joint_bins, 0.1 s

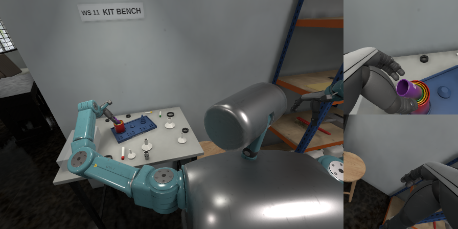R joints 134 89 -62 125 -81 103 -143, 415 -386 223, 0 0 -100, 100 0 0, 96, tips 15 -12 123, 21 106 124, 4 106 125. L joints 99 69 -57 64 85 -64 31, 674 542 113, 25 -42 -87, -86 -51 0, 54, tips 15 -12 125, 21 -81 125, 4 -81 126. Torso joints 106. Base. Camera -119 222 616, 84 -3 -53, -7 -100 -4

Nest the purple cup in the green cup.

128 128 128 128 128 128 128 255 128 128 128 128 128 128 128 128 128 128 128 128 128 128 128 128 122 128 122 128 128 132 128 128 132 128 128 128 128 128
